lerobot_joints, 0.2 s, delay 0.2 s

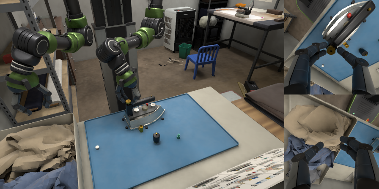R joints 27 -10 121 -23 -78 -145, 381 -423 1023, 0 0 -100, -44 90 0, 41, tips 0 -30 145, 12 29 147, -12 29 146. L joints -53 8 89 -38 -99 -93, 380 -78 945, -6 1 -100, 76 64 -4, 25, tips 0 22 145, 12 -19 146, -12 -21 146. Torso joints 793. Base. Camera 975 -220 1419, -76 27 -59, 36 93 -4
{"right_j1.pos": 27.2, "right_j2.pos": -10.5, "right_j3.pos": 121.4, "right_j4.pos": -23.0, "right_j5.pos": -77.9, "right_j6.pos": -145.4, "right_grip.pos": 33, "right_thumb_x.pos": 0.0, "right_thumb_y.pos": -29.6, "right_thumb_z.pos": 145.4, "right_index_x.pos": 11.5, "right_index_y.pos": 29.0, "right_index_z.pos": 146.7, "right_middle_x.pos": -11.5, "right_middle_y.pos": 28.6, "right_middle_z.pos": 146.2, "left_j1.pos": -53.2, "left_j2.pos": 7.5, "left_j3.pos": 89.2, "left_j4.pos": -38.0, "left_j5.pos": -99.3, "left_j6.pos": -93.2, "left_grip.pos": 20, "left_thumb_x.pos": 0.0, "left_thumb_y.pos": 22.1, "left_thumb_z.pos": 145.1, "left_index_x.pos": 11.5, "left_index_y.pos": -19.2, "left_index_z.pos": 145.7, "left_middle_x.pos": -11.5, "left_middle_y.pos": -20.7, "left_middle_z.pos": 146.0, "t1.pos": 793.4, "forward.pos": 0.0, "left.pos": 0.0, "turn_left.pos": 0.0}

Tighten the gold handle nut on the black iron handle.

{"right_j1.pos": 27.2, "right_j2.pos": -10.5, "right_j3.pos": 121.4, "right_j4.pos": -23.0, "right_j5.pos": -77.9, "right_j6.pos": -145.4, "right_grip.pos": 33, "right_thumb_x.pos": 0.0, "right_thumb_y.pos": -29.8, "right_thumb_z.pos": 145.4, "right_index_x.pos": 11.5, "right_index_y.pos": 29.3, "right_index_z.pos": 146.8, "right_middle_x.pos": -11.5, "right_middle_y.pos": 28.3, "right_middle_z.pos": 146.1, "left_j1.pos": -53.8, "left_j2.pos": 7.3, "left_j3.pos": 89.4, "left_j4.pos": -38.4, "left_j5.pos": -99.2, "left_j6.pos": -92.4, "left_grip.pos": 28, "left_thumb_x.pos": 0.0, "left_thumb_y.pos": 27.1, "left_thumb_z.pos": 145.1, "left_index_x.pos": 11.5, "left_index_y.pos": -25.6, "left_index_z.pos": 146.3, "left_middle_x.pos": -11.5, "left_middle_y.pos": -25.8, "left_middle_z.pos": 146.1, "t1.pos": 793.4, "forward.pos": 0.0, "left.pos": 0.0, "turn_left.pos": 0.0}
